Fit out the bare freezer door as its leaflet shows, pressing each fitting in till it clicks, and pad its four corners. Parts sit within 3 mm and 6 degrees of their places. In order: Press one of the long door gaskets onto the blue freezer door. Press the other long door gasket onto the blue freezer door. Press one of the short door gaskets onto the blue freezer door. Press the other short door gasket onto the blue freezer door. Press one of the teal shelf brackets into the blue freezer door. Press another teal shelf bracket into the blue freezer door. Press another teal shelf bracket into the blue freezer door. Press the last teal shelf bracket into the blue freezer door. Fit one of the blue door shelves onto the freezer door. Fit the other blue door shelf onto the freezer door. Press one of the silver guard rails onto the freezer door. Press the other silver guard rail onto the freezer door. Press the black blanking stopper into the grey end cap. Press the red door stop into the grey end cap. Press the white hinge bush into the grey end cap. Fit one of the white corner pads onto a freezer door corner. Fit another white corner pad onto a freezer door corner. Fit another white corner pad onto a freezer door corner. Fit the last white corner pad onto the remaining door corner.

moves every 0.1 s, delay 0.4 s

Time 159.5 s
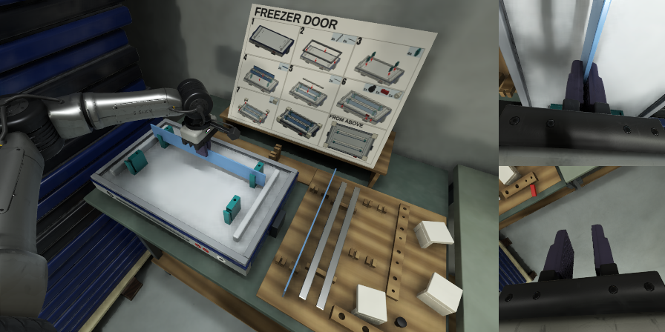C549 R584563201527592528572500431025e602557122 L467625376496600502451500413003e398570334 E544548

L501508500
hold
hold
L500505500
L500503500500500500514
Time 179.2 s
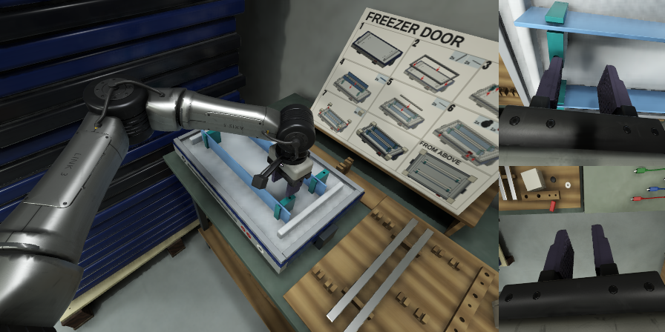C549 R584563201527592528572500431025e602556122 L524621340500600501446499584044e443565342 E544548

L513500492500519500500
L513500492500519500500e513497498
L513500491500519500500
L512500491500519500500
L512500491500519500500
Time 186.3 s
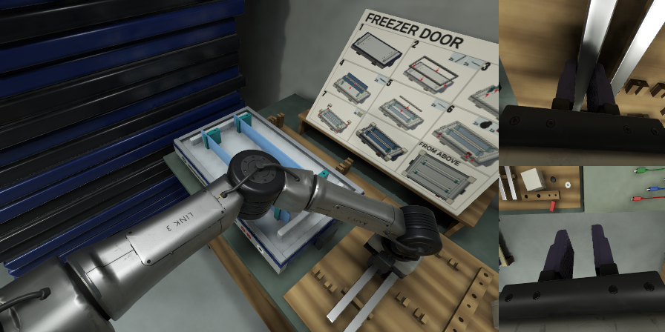C549 R584563201527592528572500431025e602557122 L580651303500600500562500422017e502587316 E544548

L499498502500499500500
L495489508500496500500
L491478515500492500500
L487467522500489500500
L484461527500486500500
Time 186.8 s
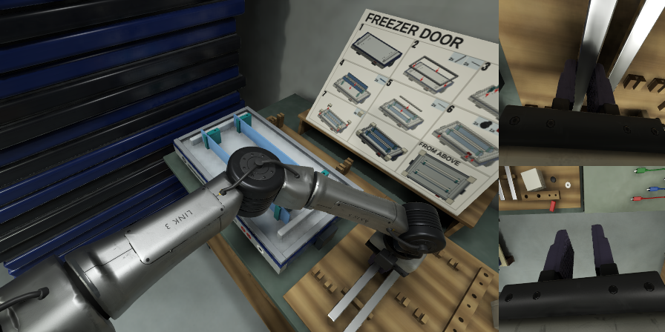C549 R584563201527592528572500431025e602557122 L580650303500600500563500422017e502586316 E544548

L480460530500484500500
L478460533500482501500
L477464535499482501500
L477469535500481500500
L477479536500481500500e476484513
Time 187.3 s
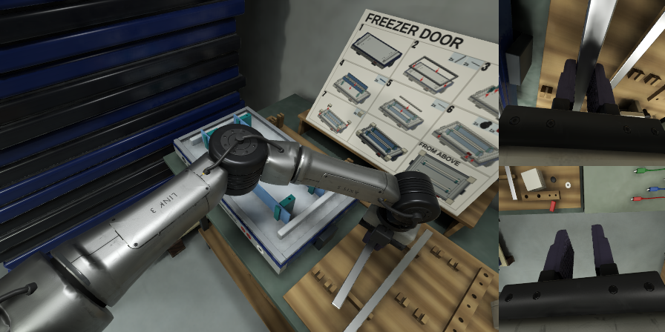C549 R584563201527592528572500431025e602557121 L574635314500600500576500435017e495578323 E544548

L477487536500481500500e477488511
L477494537500481500500e476497511
L476498537500481500500e478500510
L476500537500481500500
L476502536500481501500
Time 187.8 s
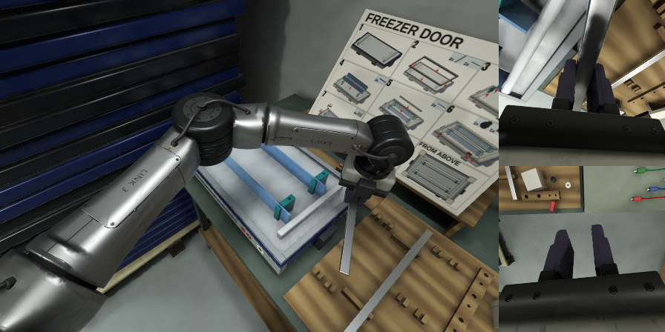C549 R584563201527592528572500431025e602556121 L561619333500600500594500466017e481568332 E544548

L476499536500481500500
L476500537501480500500
L477500537501481500500
L477499536500481500500
L476499536500481500500
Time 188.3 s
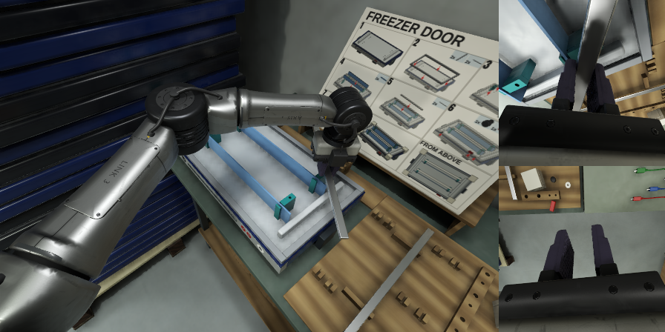C549 R584562201527592528572500431025e602556122 L548617352500600499600500501017e470566337 E544548

L476500536500481500500
L477500536500481500500
L480500533500482500500
L485500525501484500500
L489502517501487500500
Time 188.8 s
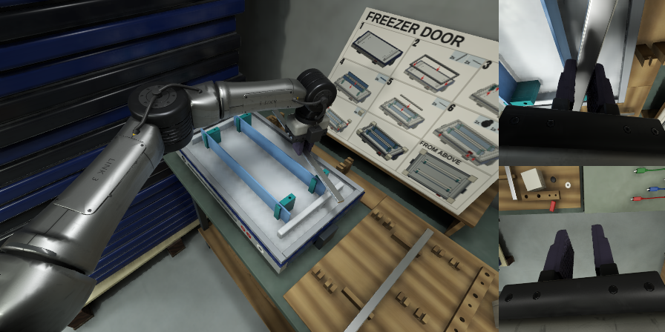C549 R584562201527592528572500431025e602556122 L535617372500600500593500537017e461567340 E544548

L491507513500493500500
L493511511500498500500
L496508507
hold
L500500500
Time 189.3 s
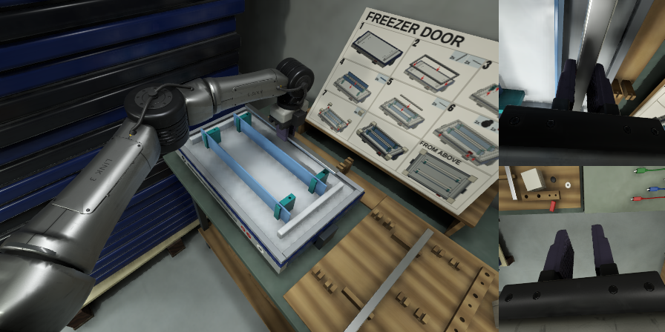C549 R584562201527592528572500431025e602556122 L526618385501600500579500562017e459568340 E544548

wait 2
L500502499500499500500
L499504499
L499504499
L500503500
L500503500
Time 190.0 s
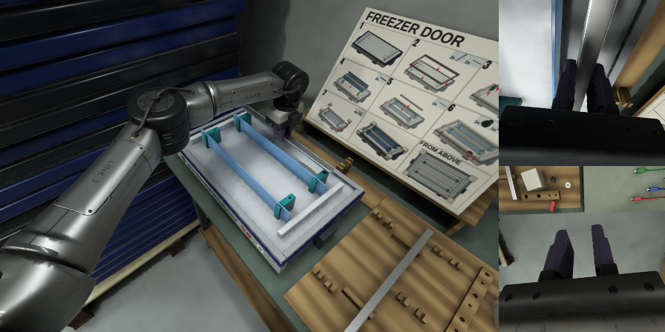C549 R584562201527592528572500431025e602556122 L525621388501600500578500562017e459570340 E544548

L500505500
L500509500
L500511499
L500508499
hold
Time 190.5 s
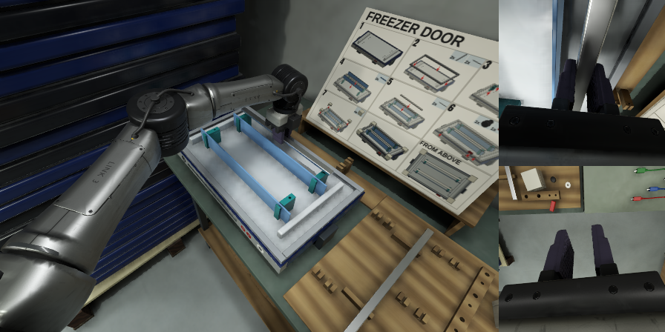C549 R584562201527592528572500431025e602556122 L525623387500600500578500563017e459571340 E544548

hold
L500503499
L500500499
hold
hold
hold
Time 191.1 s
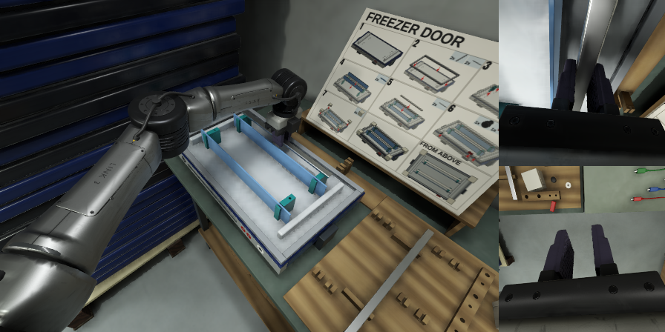C549 R584563201527592528572500431025e602556122 L525625387501600500578499563017e459572340 E544548

L500500499500500500515
L500500499500500500510
hold
hold
hold
hold
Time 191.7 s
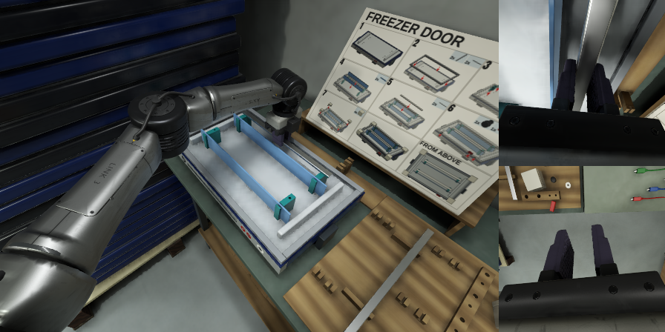C549 R584562201527592528572500431025e602556122 L525625387501600500578499563017e459572340 E544548

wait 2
L500489500
L500478500
L500471500
L500473500
L500482500
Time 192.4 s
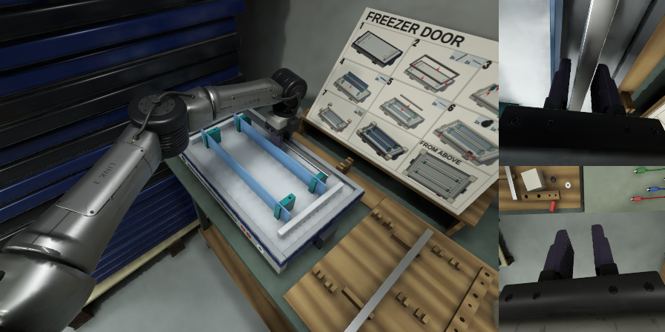C549 R584562201527592528572500431025e602556122 L525625387501600500578499563027e459572341 E544548

hold
hold
hold
B500500496
B500500484
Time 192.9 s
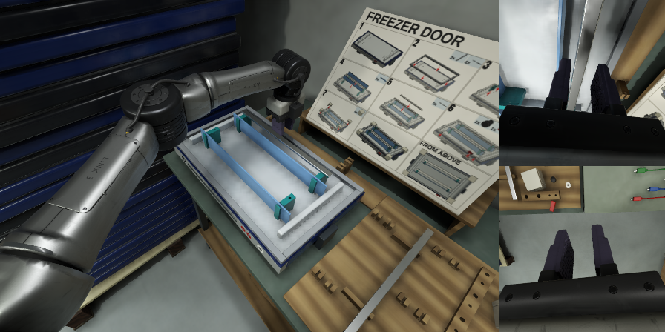C549 R584562201527592528572500431025e602556122 L525613387501600500578499563027e458567340 E544548

B500500468
B500500452
B500500440
B500500433
B500500431
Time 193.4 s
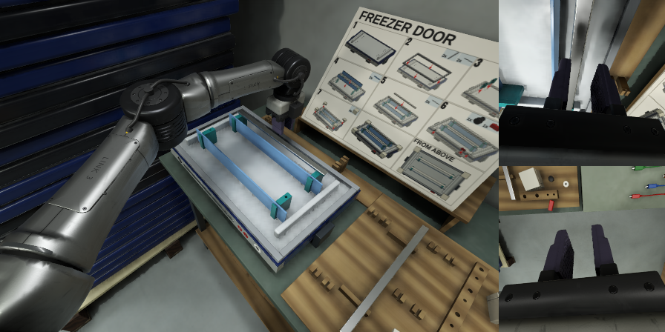C549 R584562201527592528572500431025e603556123 L524613387501600500578499563027e457567340 E544548

B500500434
B500500441
B500500453
B500500468
B500500485
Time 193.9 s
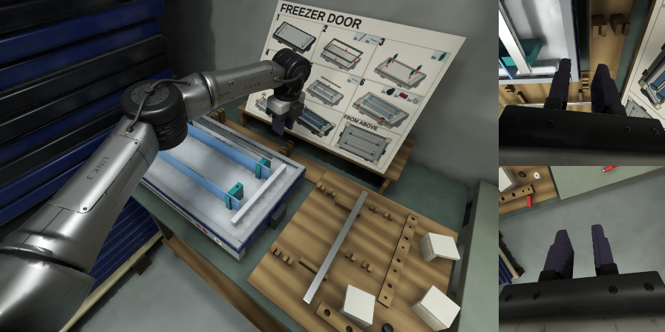C549 R584562201527592528572500431025e604556125 L525613387501600500578500563027e455567340 E544548

hold
hold
hold
hold
L501503490501504501517
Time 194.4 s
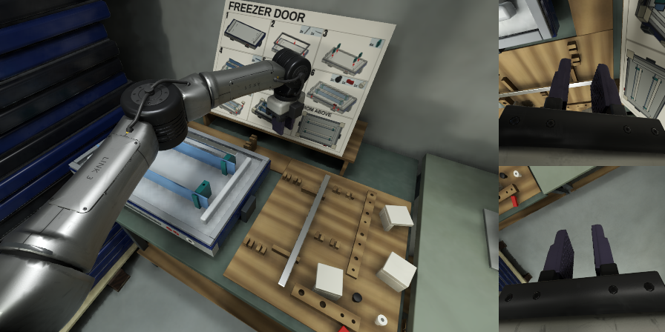C549 R584562201527592528572500431025e602556122 L525613387500600500578500563027e458566340 E544548

L501507480502509501500
L502510473502513501500
L503511469502515502500
L505512465502516502500
L505513463503517501500
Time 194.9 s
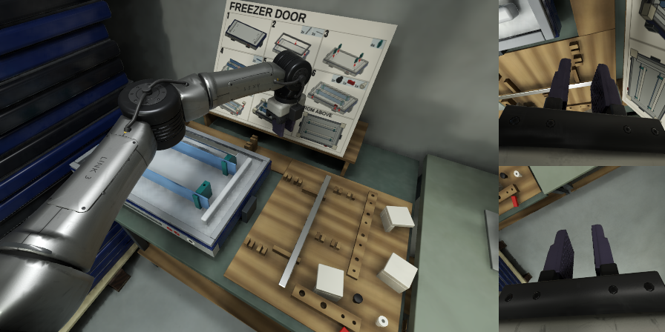C549 R584562201527592528572500431025e602556122 L525614384500600501580499559027e457567341 E544548

L504513462503517501500
L503512463503517501500
L504512464503517501500
L504512464503518501500
L504512463503518501500
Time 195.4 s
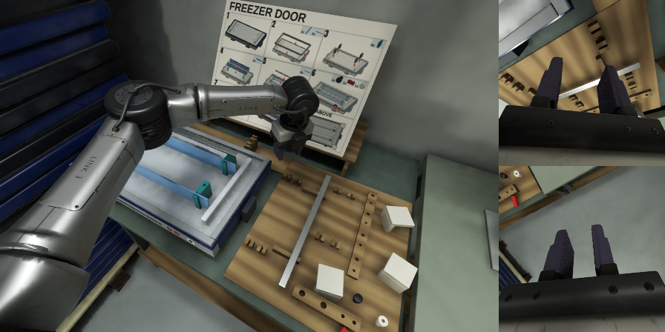C549 R584562201527592528572500431025e602556122 L527620367499600507594499533044e450568342 E544548

L504513462503517500500
L505514462503517500500
L505514462504517500500e508501499
L505513463504517499500
L505512464503517499500
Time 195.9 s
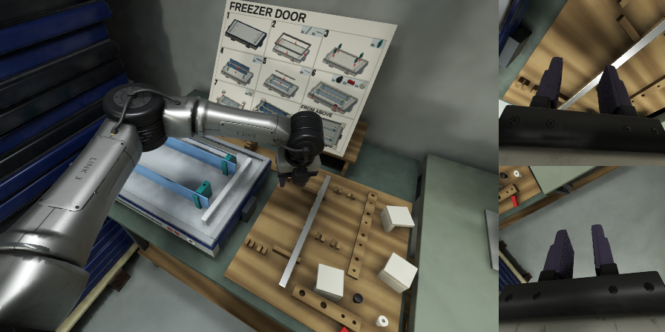C549 R584562201527592528572500431025e602556122 L529626349500599513600500504044e448569342 E544548

L505512465503517500500
L504511467503516499500
L503509474502514499500
L502508482502511499500
L502511487501507499500
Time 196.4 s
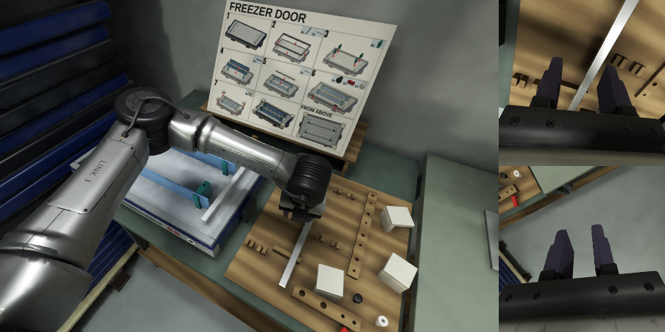C549 R584563201527592528572500431025e602556122 L531633329506598519596499473044e452571342 E544548

L501514490
L501510494
hold
L500500500
hold
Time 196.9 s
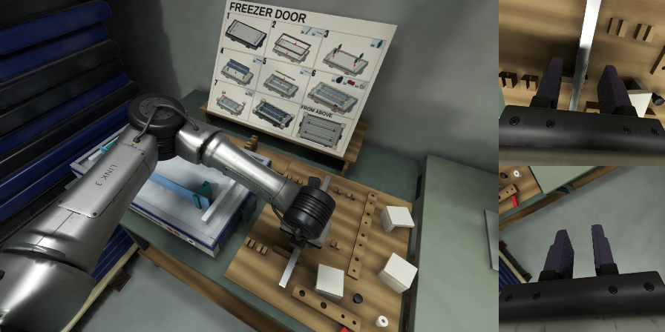C549 R584563201527592528572500431025e602556122 L533640316512597521587500451044e457574341 E544548

hold
hold
L500509500500500500488
L500518500
L499519500
L499515500
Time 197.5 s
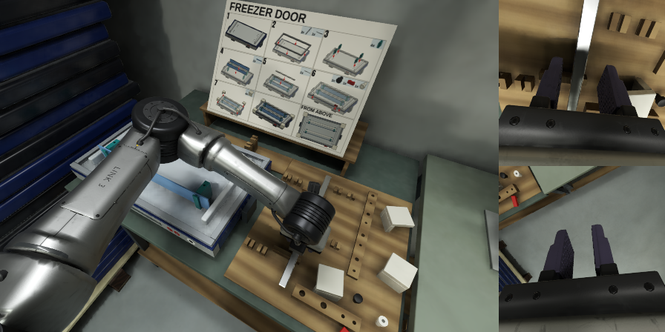C549 R584563201527592528572500431025e602556122 L533641315512597521587500451044e458576341 E544548

L500512501
L500510500
L500506500
hold
hold
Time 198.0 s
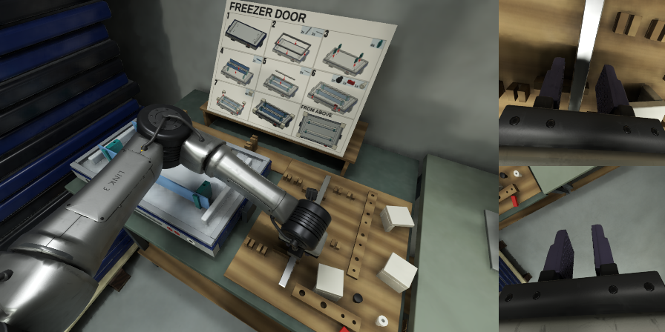C549 R584563201527592528572500431025e602556122 L533648315512597521587500451035e458580340 E544548

L500500500500500500468
hold
hold
hold
hold
hold
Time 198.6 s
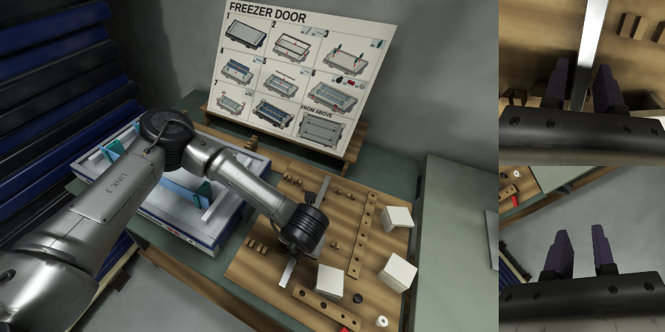C549 R584563201527592528572500431025e602556122 L533651315512597521587500451032e459581340 E544548

L500499500
L500496500
L500492500
L500488501
L500487501
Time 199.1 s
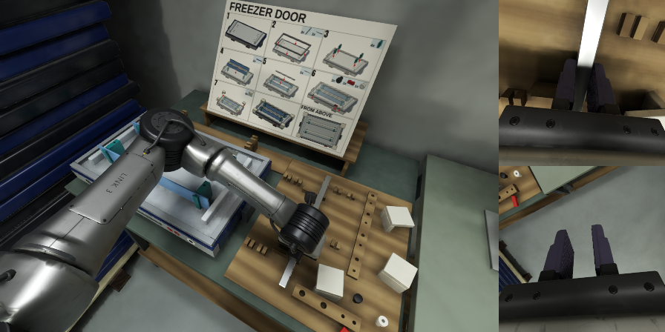C549 R584563201527592528572500431025e602556122 L533651315512597521587500451017e459581340 E544548

L500491501
L500497500
hold
hold
L492497508
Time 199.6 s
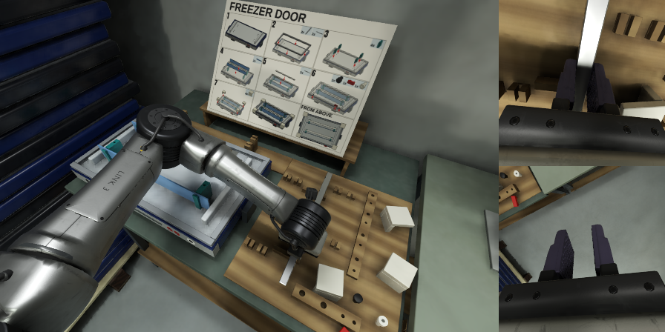C549 R584563201527592528572500431025e602556122 L533648315512597521587499451017e458579340 E544548

L483494516e480491504
L475491522
L472490525
L471489527500499500500
L471489526
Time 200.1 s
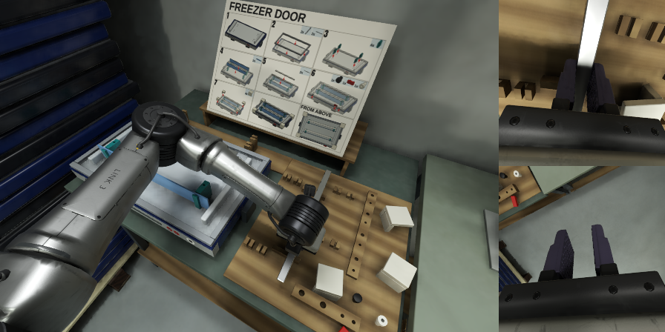C549 R584562201527592528572500431025e602556122 L531645317512597521587499451017e456578341 E544548

L474491524
L477494520
L484500514
L491507509
L496507504
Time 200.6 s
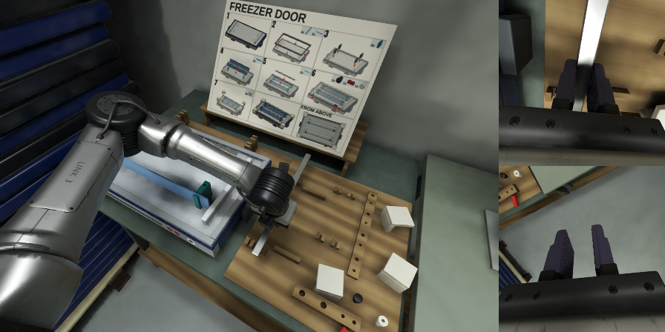C549 R584563201527592528572500431025e602556122 L516640331512597521588499452017e437574343 E544548

L499503501501500500500
hold
hold
L503500505
L506500511
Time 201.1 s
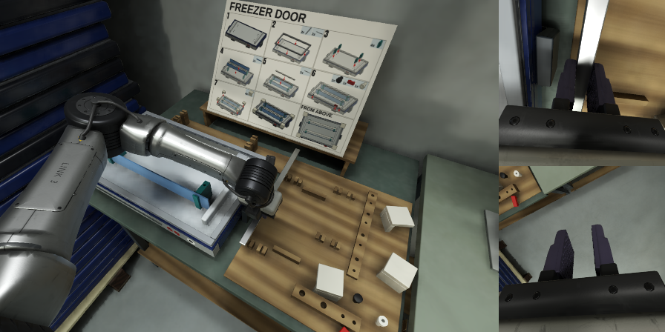C549 R584563201527592528572500431025e602556122 L509641336512597521588499452017e428574342 E544548

L510500518
L512500522
L514500525
L515499527e514497501
L516499529
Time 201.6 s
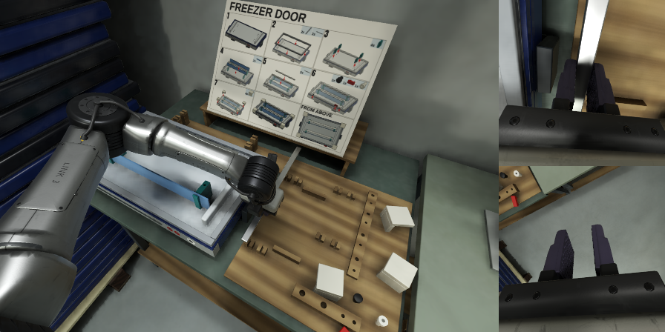C549 R584563201527592528572500431025e602556122 L511642339512597521588500452017e429574343 E544548

L517499531
L517499530
L516499530
L515499530
L515500529
